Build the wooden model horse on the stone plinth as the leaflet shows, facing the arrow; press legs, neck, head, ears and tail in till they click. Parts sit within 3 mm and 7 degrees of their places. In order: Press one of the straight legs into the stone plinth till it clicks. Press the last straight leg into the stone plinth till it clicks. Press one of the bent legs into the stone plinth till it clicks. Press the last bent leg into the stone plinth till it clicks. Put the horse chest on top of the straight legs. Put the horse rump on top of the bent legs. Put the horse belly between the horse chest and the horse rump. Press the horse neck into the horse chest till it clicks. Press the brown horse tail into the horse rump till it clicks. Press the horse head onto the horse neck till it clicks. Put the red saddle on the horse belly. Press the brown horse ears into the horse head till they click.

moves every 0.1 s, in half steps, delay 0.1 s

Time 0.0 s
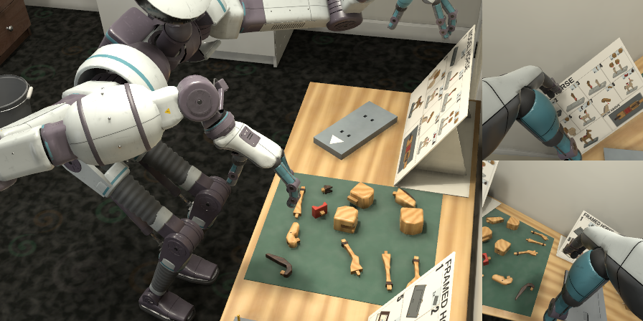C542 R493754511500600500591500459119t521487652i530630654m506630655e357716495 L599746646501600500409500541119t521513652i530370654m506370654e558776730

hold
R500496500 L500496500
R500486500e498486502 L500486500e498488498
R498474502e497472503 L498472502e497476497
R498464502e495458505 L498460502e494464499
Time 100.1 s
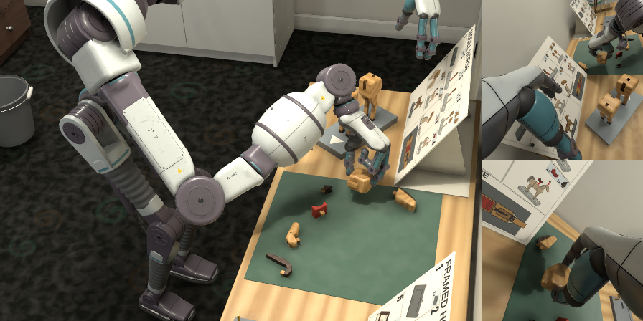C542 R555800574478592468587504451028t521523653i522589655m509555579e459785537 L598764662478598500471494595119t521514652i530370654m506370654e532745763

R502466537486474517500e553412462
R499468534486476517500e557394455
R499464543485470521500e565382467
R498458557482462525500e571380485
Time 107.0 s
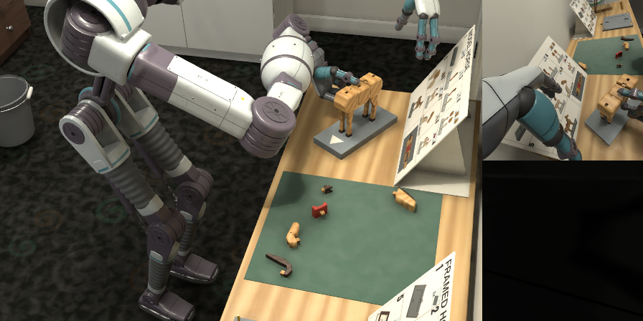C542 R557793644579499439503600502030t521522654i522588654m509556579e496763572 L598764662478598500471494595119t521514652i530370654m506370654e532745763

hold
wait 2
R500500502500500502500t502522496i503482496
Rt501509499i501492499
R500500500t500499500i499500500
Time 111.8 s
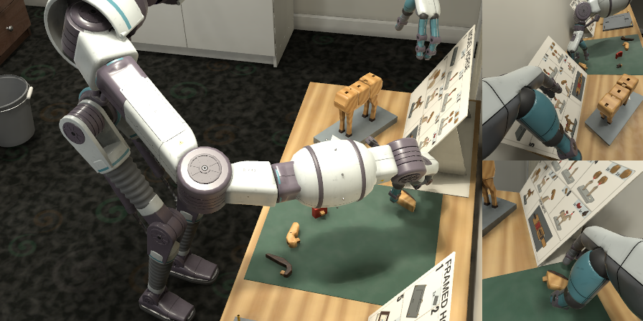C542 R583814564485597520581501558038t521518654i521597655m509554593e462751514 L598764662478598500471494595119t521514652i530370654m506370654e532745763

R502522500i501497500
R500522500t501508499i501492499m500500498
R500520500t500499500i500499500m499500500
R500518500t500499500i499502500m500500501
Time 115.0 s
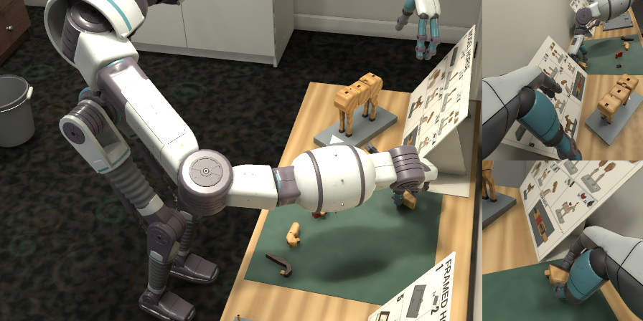C542 R583815563487597518583501556017t521532653i523584655m509555580e461753514 L599764662478598500471494595119t521514652i530370654m506370654e532745763

R485432474476518489500e464440449
R472420488464522486500t501511497i502489497m500501499
R459420518457522482500t501513497i502487497
R452420553454518476500t501515496i502484496
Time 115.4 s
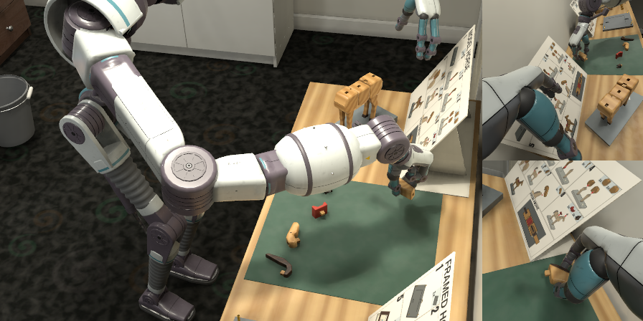C542 R577798562500600492591504542017t521532653i523584655m509556578e454739503 L598764662478598500471494595119t521514652i530370654m506370654e532745763

R450424581457514470500t502518495i503483495
R448430599460510469500t502520495i503480495
R448440607462508467500t502522494i503478494
R451446614464504466500
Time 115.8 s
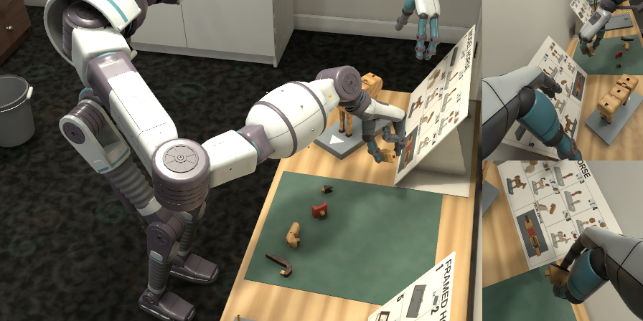C542 R567783581522591464593492535017t521533653i523584655m509556578e454736503 L598764662478597500471494595119t521514652i530370654m506370654e532745763

R452452616465502464500e562514544
R451458620465500464500e574516555
R451464620467498462500e581520569
R451468620468496458500e583524579
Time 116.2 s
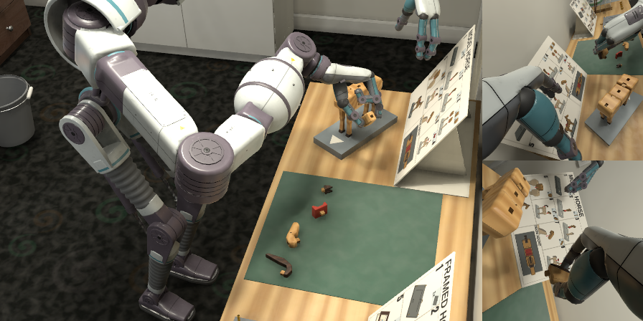C542 R557773605546571446588474540017t521533653i523584655m509556578e468739513 L598764662478598500471494595119t521514652i530370654m506370654e532745763

R454476617467496456500e583526588
R456486609469494456500e580524593
R463496594471492457500e566520584
R471508576474492461500e552518573
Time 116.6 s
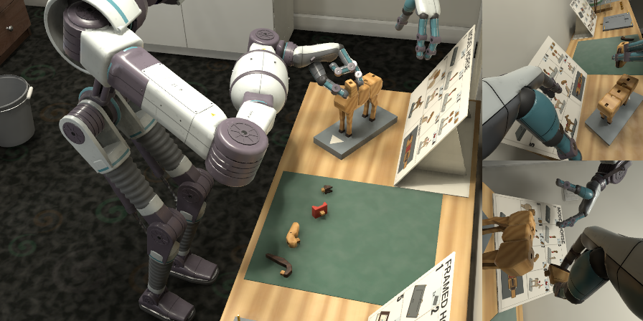C542 R550769624565544438576458550017t521533653i523584655m509556578e483744530 L598764662478597500471493595119t521514652i530370654m506370654e532745763

R481518551479494467500e529526553
R490532528483496474500e502546529
R497528512488498481500e489546512
R502516502
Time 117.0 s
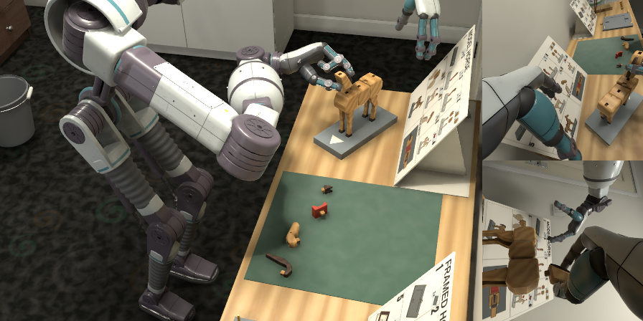C542 R547773632574521437564449558017t521533653i523584655m509556578e485751538 L598764662478598500471494595119t521514652i530370654m506370654e532745763

Rt502516496i502485496
Rt501509498i501491498
hold
hold
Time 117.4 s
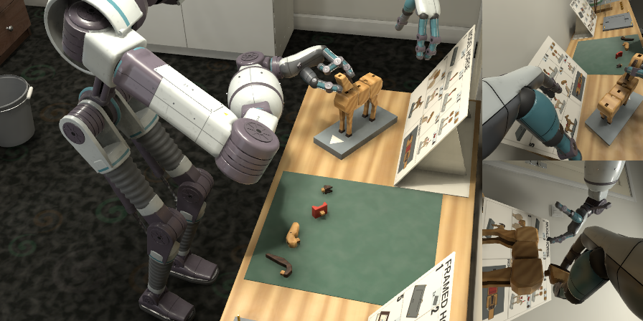C542 R548773632574521437564450558018t521532653i523584655m509556578e485752538 L598764662478598500471494595119t521514652i530370654m506370654e532745763

hold
R502500498
hold
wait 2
R498500500500500498500
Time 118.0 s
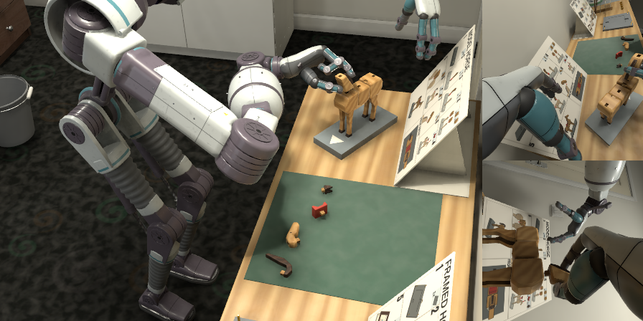C542 R548773632574521437564450558018t521532653i523584655m509556578e485752538 L598764662478598500471494595119t521514652i530370654m506370654e532745763

R496502499499500496500e490518498
R496506499499500496500e482530498
R498508500e480532498
R500508500500500498500e482528498
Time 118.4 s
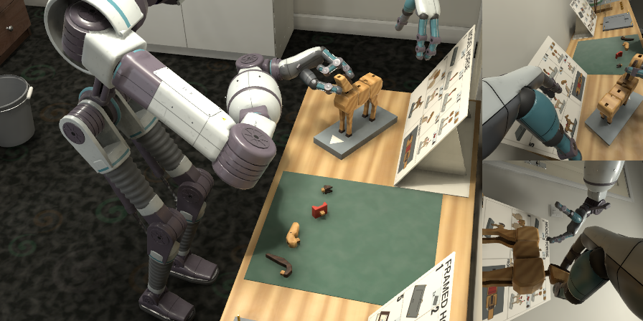C542 R547774632575519436563448558018t521532653i523584655m509556578e482757537 L598764662478598500471494595119t521514652i530370654m506370654e532745763

R500510500e482530498
R500510500e482528498
R500510500e482528498
R500508500e486522499
